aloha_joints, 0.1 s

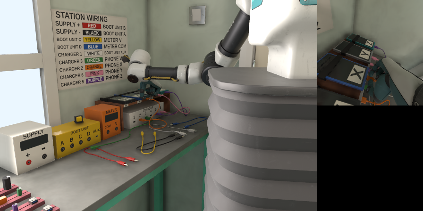R joints 15 37 73 -5 -92 117, 393 -626 114, 24 -16 -96, -54 -84 1, 1, tips 14 35 106, 19 57 109, 7 45 63, -10 43 56, -22 42 51. Torso joints 434. Base. Camera 183 537 361, 13 -97 -23, -99 -13 0
[0.255, 0.643, 1.273, -0.092, -1.601, 2.045, 0.01, 0.014, 0.035, 0.106, 0.019, 0.057, 0.109, 0.007, 0.045, 0.063, -0.010, 0.043, 0.056, -0.022, 0.042, 0.051, 0.434, 0.000, 0.000, 0.000]

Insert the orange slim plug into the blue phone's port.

[0.249, 0.646, 1.286, -0.087, -1.616, 2.054, 0.03, 0.013, 0.033, 0.106, 0.018, 0.060, 0.109, 0.007, 0.045, 0.063, -0.010, 0.043, 0.056, -0.022, 0.042, 0.051, 0.434, 0.000, 0.000, 0.001]
